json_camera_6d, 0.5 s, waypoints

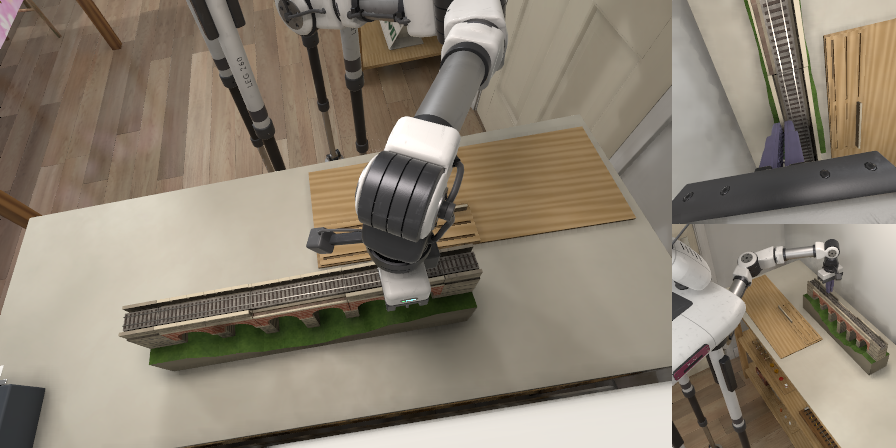R 81 83 514, 12 48 87, -15 -86 49, 4. Base. Camera 670, -12 -47 -87
{"arm": {"position": [0.081, 0.083, 0.514], "rotation": [-0.983, 0.183, 0.029, -0.145, -0.858, 0.493], "gripper": 0.004}, "base": [0.000, 0.000, 0.000]}

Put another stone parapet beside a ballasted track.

{"arm": {"position": [0.081, 0.083, 0.514], "rotation": [-0.983, 0.183, 0.030, -0.145, -0.858, 0.493], "gripper": 0.025}, "base": [0.000, 0.000, 0.000]}
